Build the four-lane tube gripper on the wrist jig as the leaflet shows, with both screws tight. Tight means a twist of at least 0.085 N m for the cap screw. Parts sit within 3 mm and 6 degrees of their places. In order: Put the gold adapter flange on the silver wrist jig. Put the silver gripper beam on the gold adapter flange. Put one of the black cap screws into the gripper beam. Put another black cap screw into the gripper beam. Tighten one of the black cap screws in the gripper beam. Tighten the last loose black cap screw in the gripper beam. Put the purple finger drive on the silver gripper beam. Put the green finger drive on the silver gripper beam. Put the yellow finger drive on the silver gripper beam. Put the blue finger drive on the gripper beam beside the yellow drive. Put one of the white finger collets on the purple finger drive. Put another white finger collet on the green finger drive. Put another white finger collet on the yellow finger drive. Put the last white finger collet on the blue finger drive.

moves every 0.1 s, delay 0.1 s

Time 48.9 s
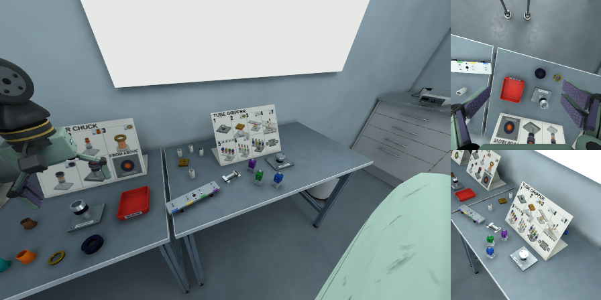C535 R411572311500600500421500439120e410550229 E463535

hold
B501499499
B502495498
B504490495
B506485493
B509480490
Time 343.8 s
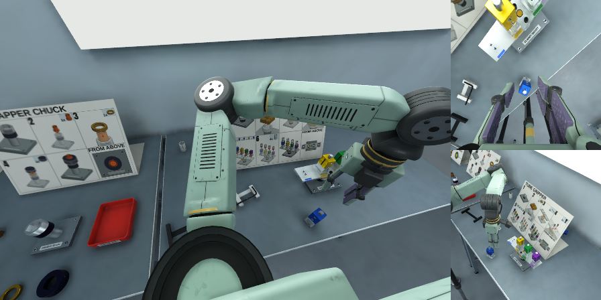C548 R580596299500600500583500444043e498549333 E488548

R491511489500516501500
R492512489499517500500e500515504
R492513489499517500500
R493513490500515500500
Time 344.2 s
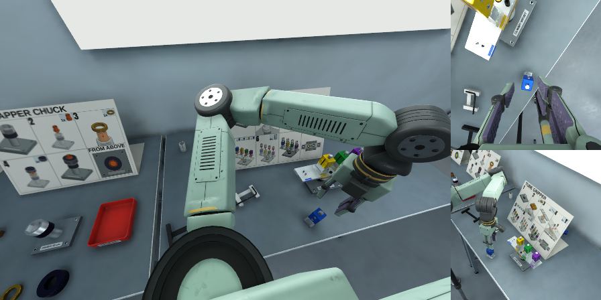C548 R577601294500600500567500426043e497554335 E488548

R495512492500512500500
R496509494500509500500
R497507496500506500500
hold
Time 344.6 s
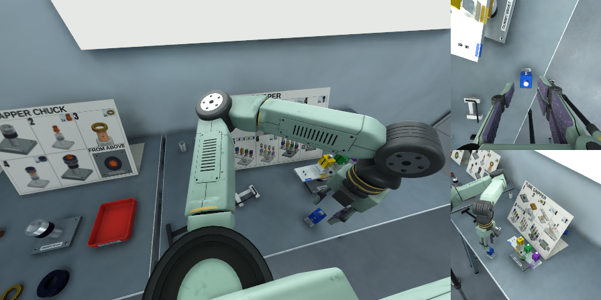C548 R575605291500600500554500416043e497559336 E488548

hold
hold
R500506501
R500512501
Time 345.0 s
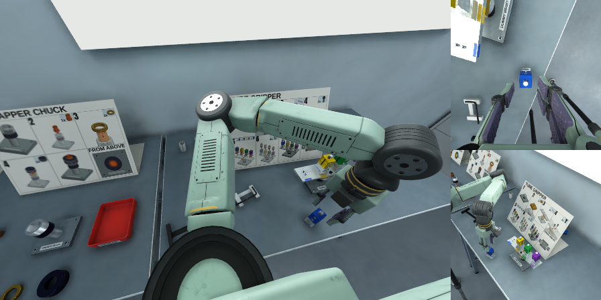C548 R574606291500600500553500415043e497559336 E488548

R500518500
R501521500
R501521500
R500517500
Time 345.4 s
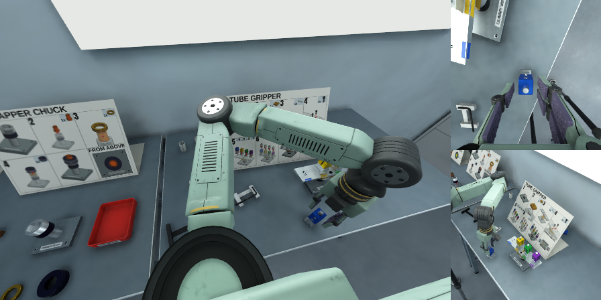C548 R575614291500600500553500415043e497562336 E488548

R499513500e500510501
R500508500
R500504500
hold
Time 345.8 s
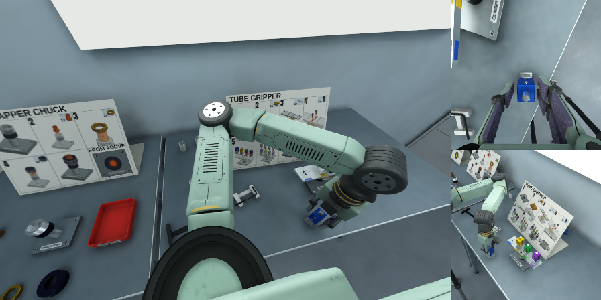C548 R575619291500600500553500415043e497566337 E488548

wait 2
R500500500500500500460
R500500500500500500460
R500500500500500500460
R500500500500500500463
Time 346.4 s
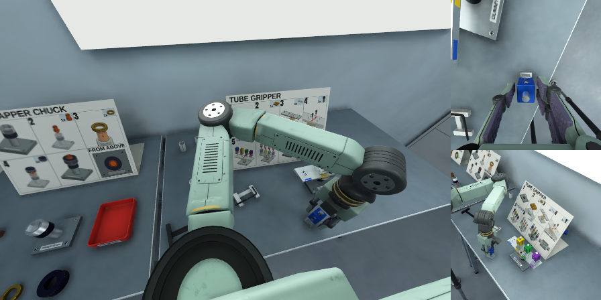C548 R574619291500600500553500415036e497566337 E488548

hold
hold
hold
hold
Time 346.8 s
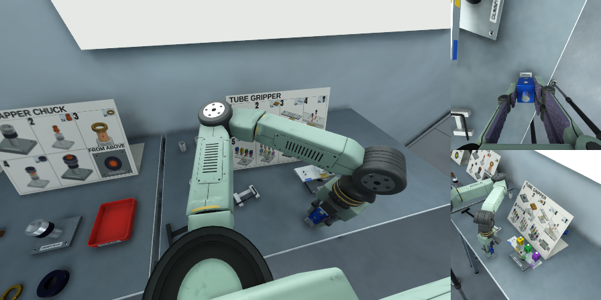C548 R574619291500600500553500415027e497566337 E488548

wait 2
R500490500500499500500
R500479500500497500500
R500469501500494500500
R500464502500492501500
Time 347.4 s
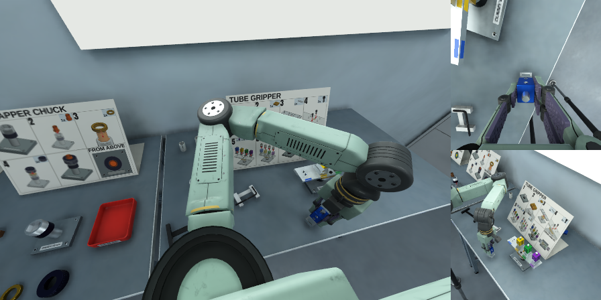C548 R575615291500600500555500416027e497564336 E488548

R501466504500489501500
R501469507500486500500
R499476511500485500500
R499481514500485500500e492491497
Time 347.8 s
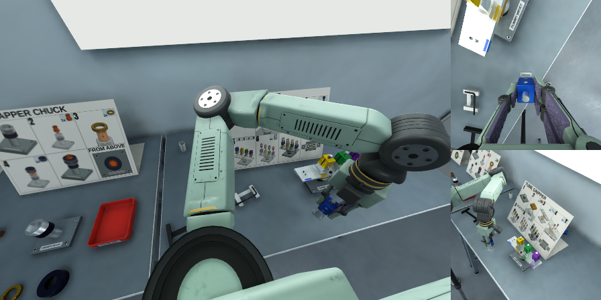C548 R575600293500600500567500426027e496555335 E488548

R499486516500484500500
R499491516500484500500
R499494516500484500500
R500495516500484500500
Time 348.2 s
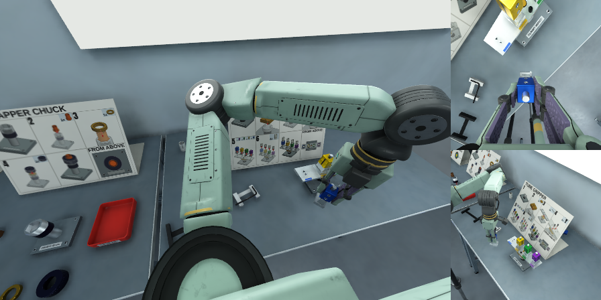C548 R574594299500600500582500443027e492551333 E488548

R500496517500484500500
R501496518501484500500
R500498518501484500500
R500499517500484500500
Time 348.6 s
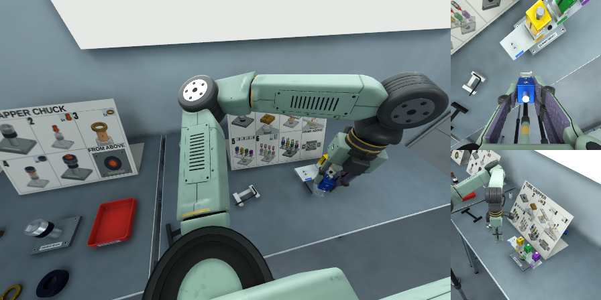C548 R574592306500600500594500465027e489548332 E488548

R500500517500484500500
R501500518500484500500e497499500
R502500518500484500500
R502500518500484500500
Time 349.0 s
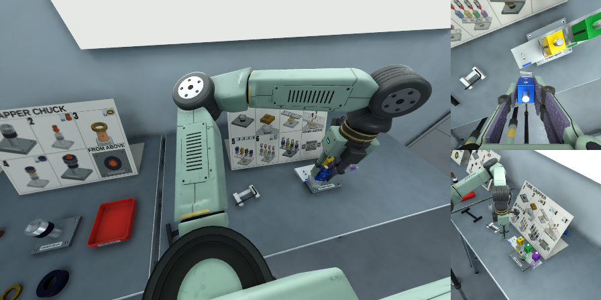C548 R574592315500600499600500491027e487547331 E488548

R501501518501485500500
R501501518501485500500
R500502516500486500500
R500502514500488500500
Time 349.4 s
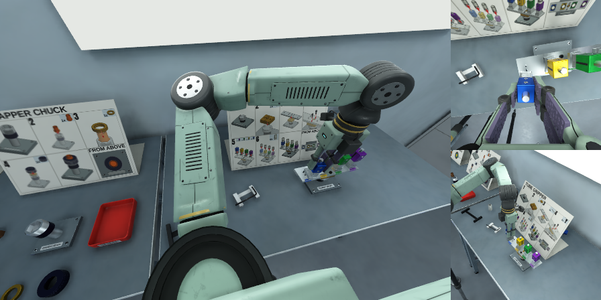C548 R574593322500600500599501511027e486546331 E488548

R500503511500491500500
R501503507501494500500
R500502503
hold
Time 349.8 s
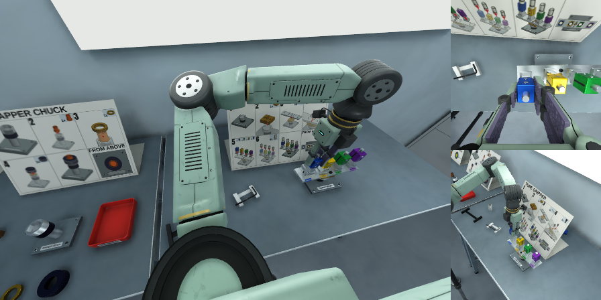C548 R574594326499600500597501525027e485545330 E488548

R500500500
hold
hold
R499501499
R499503499
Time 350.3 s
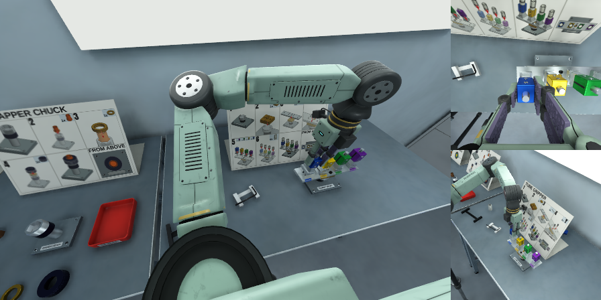C548 R574595327499600500597501525027e485545330 E488548

R499505500
R500505500
R500504500
R500504500
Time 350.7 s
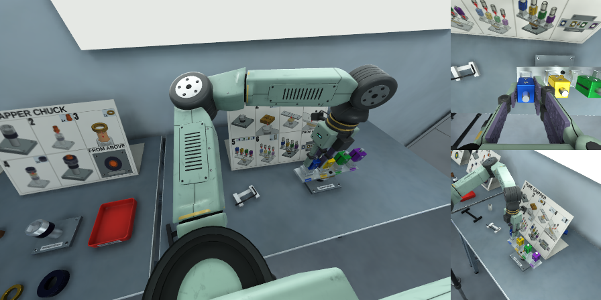C548 R574597326499600500597501525027e485546331 E488548

R500504500
R500504500
R500505500
R500505500
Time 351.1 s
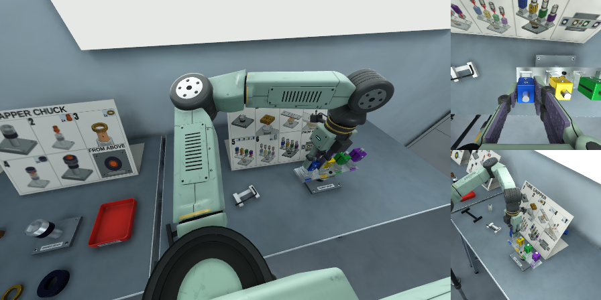C548 R574599326499600500597501525027e485547331 E488548

R500504500
R499504500
R499504500
R500505500
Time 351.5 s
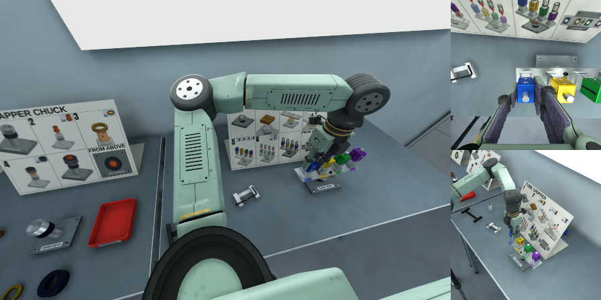C548 R574600326500600500597500525027e484548331 E488548

R500500500500500500500
hold
hold
hold
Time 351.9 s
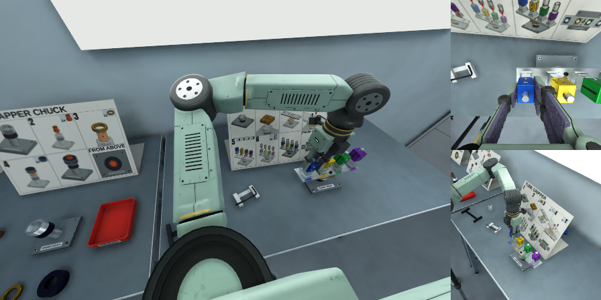C548 R574600326499600500597501525027e484547331 E488548

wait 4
R500499501
R500499501500500499500
R500499501
hold
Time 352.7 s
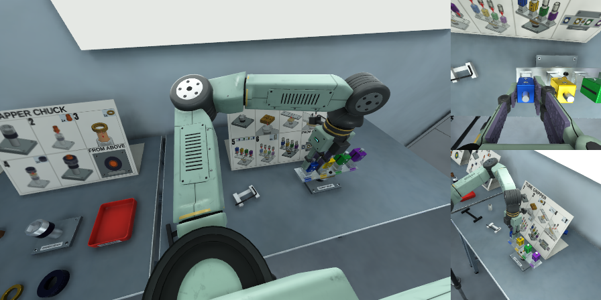C548 R574600326499600500597501525027e484547331 E488548

R500499501
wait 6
R500500501500500499500
hold
hold
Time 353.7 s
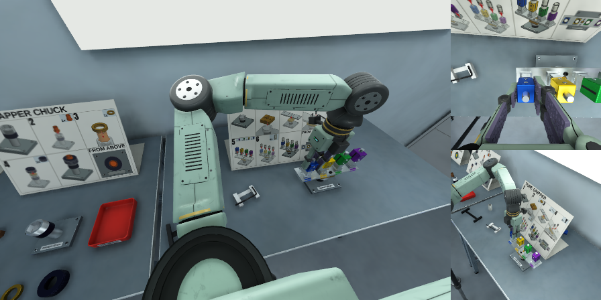C548 R574600327500600500597500524027e484548331 E488548

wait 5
R500500501500500500514
hold
hold
hold
hold
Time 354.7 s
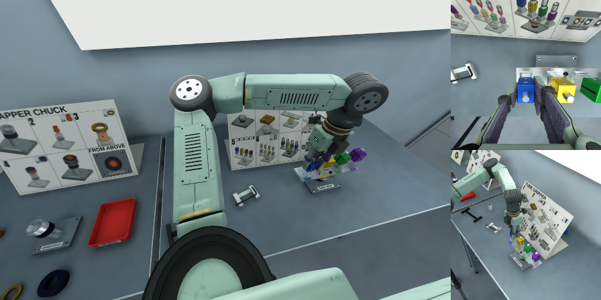C548 R574600327500600499597500524027e484548331 E488548

hold
hold
hold
hold
